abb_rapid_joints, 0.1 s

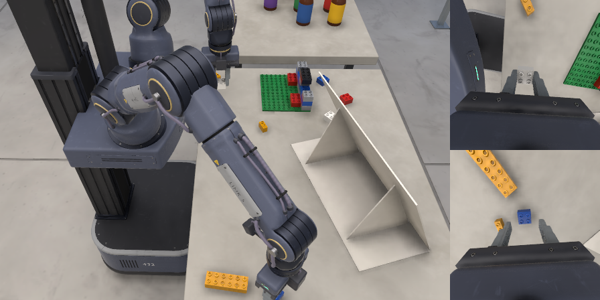R joints 33 40 -17 73 -4 54 -4, 429 -573 58, 0 0 -100, 63 77 0, 56. L joints -11 30 20 134 -47 39 -11, 285 85 85, 0 0 -100, 99 11 0, 30. Torso joints 455. Base. Camera 328 -894 851, -2 67 -75, 100 3 0
T_ROB_R: MoveAbsJ [33.1,40.2,-16.9,73.1,-3.7,53.7,-3.7], vmax, fine, tool0;
T_ROB_R: g_MoveTo 56.4;
T_ROB_L: MoveAbsJ [-11.0,29.8,20.4,133.8,-47.2,39.0,-11.3], vmax, fine, tool0;
T_ROB_L: g_MoveTo 30.3;
Set_torso [454.6];
Set_base [0.0,0.0,0.0];

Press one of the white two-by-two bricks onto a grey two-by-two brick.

T_ROB_L: MoveAbsJ [-3.6,28.3,21.0,128.5,-44.3,42.8,-23.6], vmax, fine, tool0;
T_ROB_L: g_MoveTo 0.1;
Set_base [0.1,0.0,0.0];
